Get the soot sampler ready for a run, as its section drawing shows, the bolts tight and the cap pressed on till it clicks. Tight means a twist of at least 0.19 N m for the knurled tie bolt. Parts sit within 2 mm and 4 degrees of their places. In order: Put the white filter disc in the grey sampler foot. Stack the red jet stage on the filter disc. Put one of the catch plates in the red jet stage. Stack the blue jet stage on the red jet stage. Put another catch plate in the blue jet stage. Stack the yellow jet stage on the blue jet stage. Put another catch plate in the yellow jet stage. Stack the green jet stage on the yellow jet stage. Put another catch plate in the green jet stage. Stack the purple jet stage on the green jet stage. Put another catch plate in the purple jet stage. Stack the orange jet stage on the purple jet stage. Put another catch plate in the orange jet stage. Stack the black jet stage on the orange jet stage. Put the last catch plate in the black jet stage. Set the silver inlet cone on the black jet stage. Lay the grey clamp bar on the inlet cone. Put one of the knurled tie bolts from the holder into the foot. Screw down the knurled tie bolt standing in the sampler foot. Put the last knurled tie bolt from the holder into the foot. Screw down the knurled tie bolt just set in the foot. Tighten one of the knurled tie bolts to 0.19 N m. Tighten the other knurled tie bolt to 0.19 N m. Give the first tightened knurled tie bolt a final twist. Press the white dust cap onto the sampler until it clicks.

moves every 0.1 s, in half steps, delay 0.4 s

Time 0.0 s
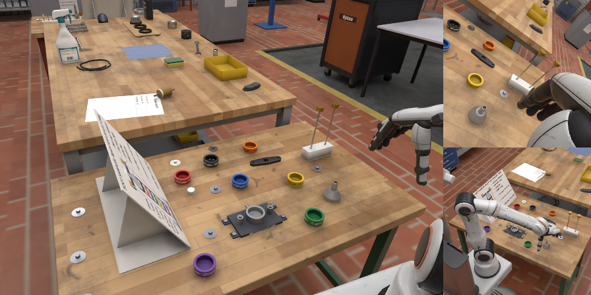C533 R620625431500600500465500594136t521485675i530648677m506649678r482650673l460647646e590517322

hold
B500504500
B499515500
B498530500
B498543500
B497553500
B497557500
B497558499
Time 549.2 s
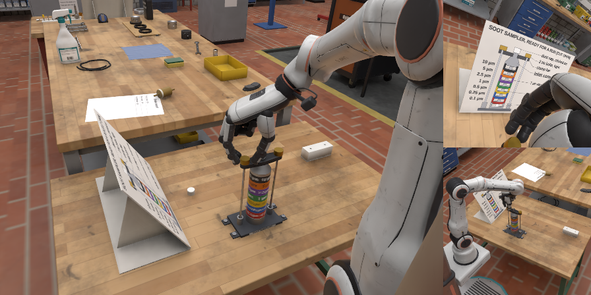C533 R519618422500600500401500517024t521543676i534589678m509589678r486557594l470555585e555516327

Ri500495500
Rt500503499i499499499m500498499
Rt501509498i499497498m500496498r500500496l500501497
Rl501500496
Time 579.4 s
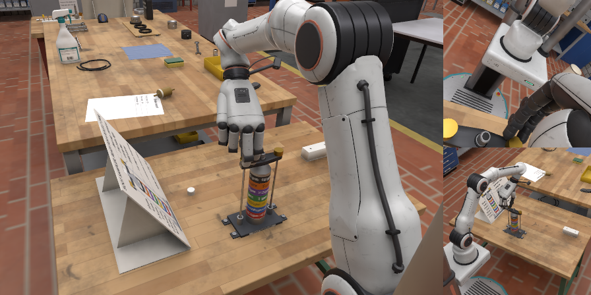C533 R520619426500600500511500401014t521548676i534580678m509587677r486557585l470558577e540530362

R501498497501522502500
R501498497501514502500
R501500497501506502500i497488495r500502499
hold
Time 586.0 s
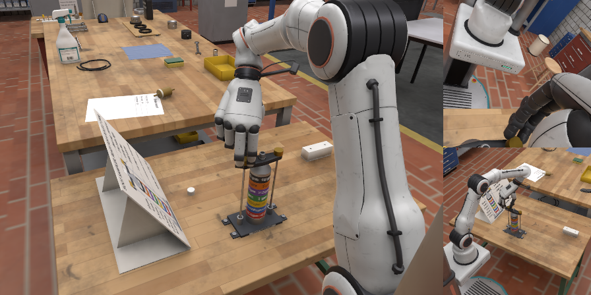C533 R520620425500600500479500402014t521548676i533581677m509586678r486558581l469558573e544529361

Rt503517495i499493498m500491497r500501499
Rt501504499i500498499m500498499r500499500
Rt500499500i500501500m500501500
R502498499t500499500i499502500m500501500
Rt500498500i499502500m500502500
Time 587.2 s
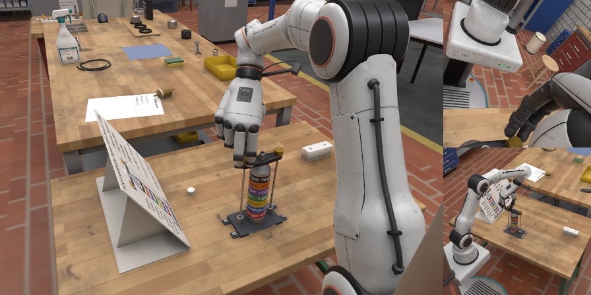C533 R520619425500600500478500402023t521544676i533585677m509590678r486559580l469559573e544529361

hold
Rr500500503l500500502
Rr500500503l500500502
R502498499500498500500l500500502
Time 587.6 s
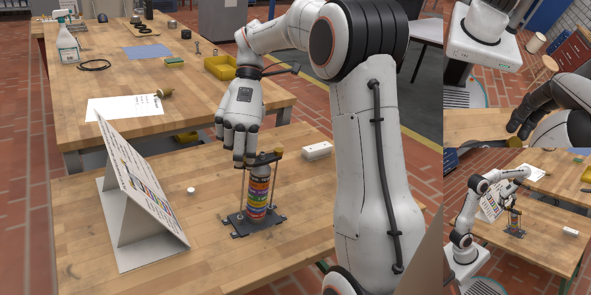C533 R520620425500600500478500402030t521541677i533592678m509592678r486557588l470556579e544529361

R502498499500492500500r500500502l500500503
R501500497500484500500
R501500497500474500500l501500502
R502500499500468500500
R500498500500466500500
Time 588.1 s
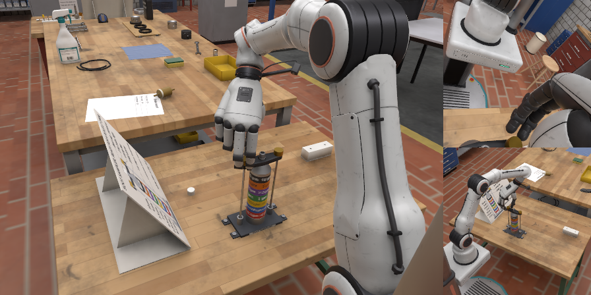C533 R520619425500600500478500402030t522541677i533592678m509592678r486557593l469556582e544529361

R500498500500466500500
R500500500500466500500
R501500497499468498500
R501498497501468497500
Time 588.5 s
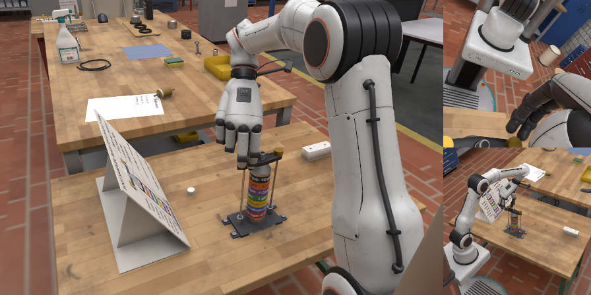C533 R520620426499600500496500400030t522541677i533592678m509592678r486557594l470556584e542530362

R501498497502466499500
R501498497500466500500
R502500499499468498500
R500500500499476498500
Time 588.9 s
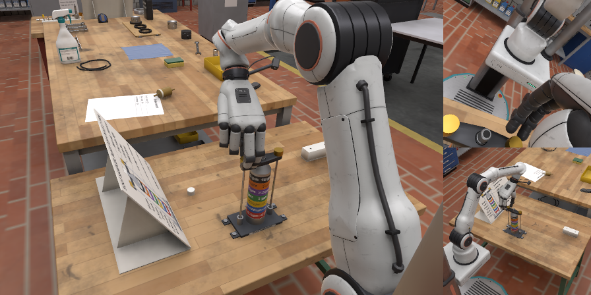C533 R519620426499600500522500402030t522541677i533592678m509592678r486557594l470556585e540530362

R500500500502484499500
R502498499502492499500
hold
hold
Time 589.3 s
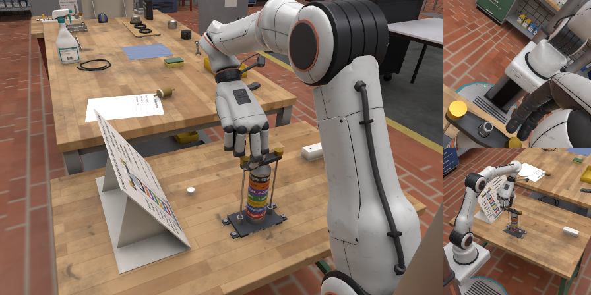C533 R519620426499600500545500411030t522541677i533592678m509592678r486557594l470556585e537529360

hold
Rt500505500i501495500m500496500
Rt500506500i501494500m500495500
Rt500506500i500494500m500495500
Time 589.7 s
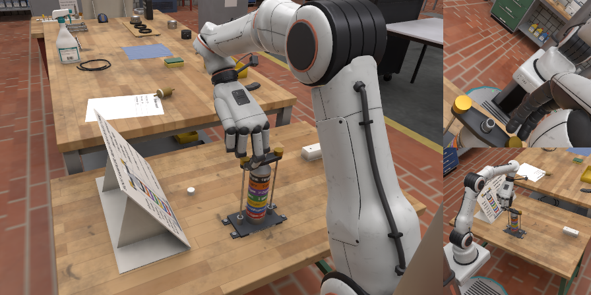C533 R519620426500600500552500415030t522541677i533592678m509592678r486557594l470556585e537529359

Rt500506500i500493500m500495500
Rt500501500i500493500m500499500
Rt500500499i500493499
R502500499500502500500
R502500499500506500500t500513497i499494498m500495498r500500499l500500499
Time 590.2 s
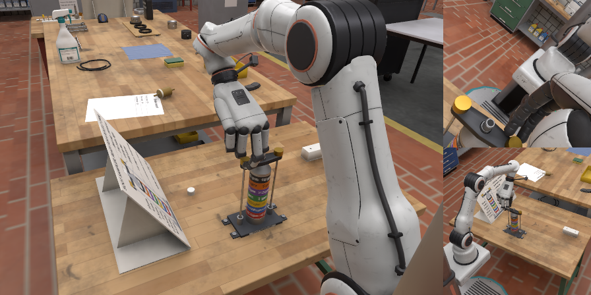C533 R519620426500600500552500415020t522545677i534587679m509588678r486557594l470556585e537529359

R502500499501514502500t501523494i497489496m500490496r500500496l500500496
R502500499501522502500t503533489i496484494m499485494
R502500499500526500500r500500496l501501496
R502500499500528500500r500500496l501501496
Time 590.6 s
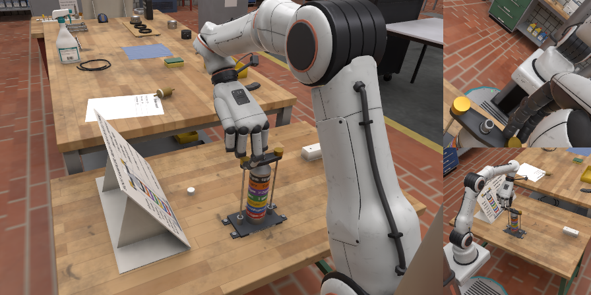C533 R519619426500600500551500414019t522544677i535582679m509587678r486557594l470556585e537529359

R501498497501530502500r500500496
R501498497501530502500r500501496l500501497
R501498497501528502500t504525492i498488496m500487495r499501496l500501497
R501498497499528503500t503522493i498490496m500488495r499501496l500501497
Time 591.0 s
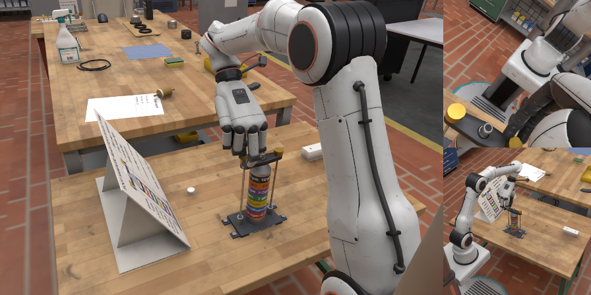C533 R519619426501600500536500407014t521548677i534581678m508587678r486557589l470556580e538530361

R501498497501528502500r499501496l500501497
R503498496501528502500t503522493m499489495l500501497
R503498496501530502500t503524492i498489496m499488495r500502498
R501498497501530502500t503523493i498490497l500501499
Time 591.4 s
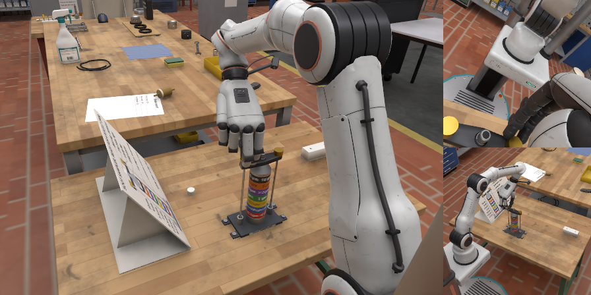C533 R519619426500600500514500401014t521548677i534581678m509587678r486557584l470558576e540530362

R501498497500526500500t504526492i498489496m500487495r500502499
R501498497500520500500t503522493i498490497m500489496r499502499
R501500497501514502500
R501500497501508502500m499488495
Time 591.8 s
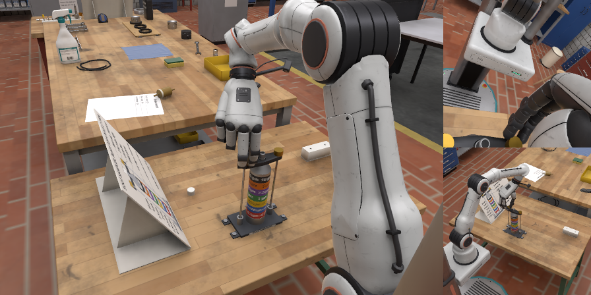C533 R520619426500600500492500400014t521548677i534581678m509587678r486559580l469559573e542530362

Rt503524492i497490496m499487495
Rt504527491i497489496m499486494
Rt505530489i496487495m499485493
Rt503520494i498491497m499490496
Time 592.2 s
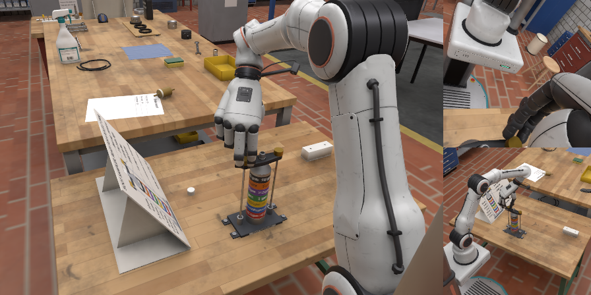C533 R520619425500600500478500402014t521548677i535580678m509587678r485560580l469560572e544529361

Rt501505499i500498499m500498499
Rt500499500i501501500m500501500
Rt500498500i500502500m500502500
Rt500498500i500502500m500502500
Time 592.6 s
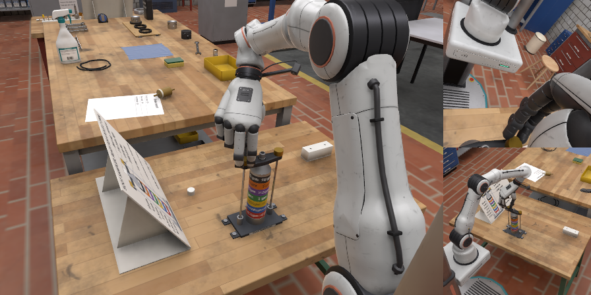C533 R520619425500600500478500402014t521548677i534580678m509587678r485560580l469560572e544529361

Rt500498500i500502500m500502500
Rt500494500i500509500m500506500r500499502l500499502
Rt500493500i499510500m500505500r501496505l501497507
R504498498t500494499i499508500m500502500r500498508l500498505
Rt500499500i499502500m500499500r500499505l501498507
Rt500502500r500500503l501499506
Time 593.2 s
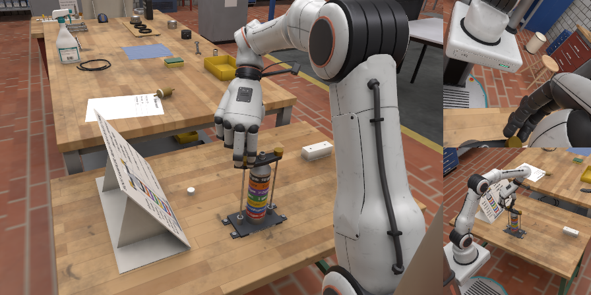C533 R520620425500600500478500402021t521545677i535584678m509590678r485560580l469560572e544529361

Rm500499500r500500503l501498504
Rl501500502
Rr500500503l501500502
Rr500500503
